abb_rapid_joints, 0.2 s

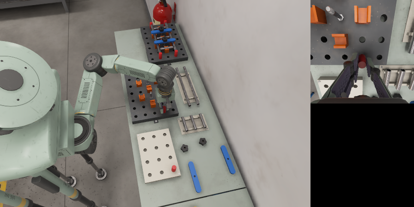R joints -78 105 72 113 69 100 51, 626 135 68, 0 0 -100, 100 0 0, 18. Torso joints 581. Base. Camera 462 -431 1006, 11 54 -84, 98 -20 0
MoveAbsJ [-78.1,104.6,72.4,113.0,69.4,99.7,51.1], vmax, fine, tool0;
g_MoveTo 18.0;
Set_torso [581.2];
Set_base [0.0,0.0,0.0];

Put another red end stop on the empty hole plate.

MoveAbsJ [-78.1,104.5,72.5,113.1,69.5,99.6,51.1], vmax, fine, tool0;
g_MoveTo 33.2;
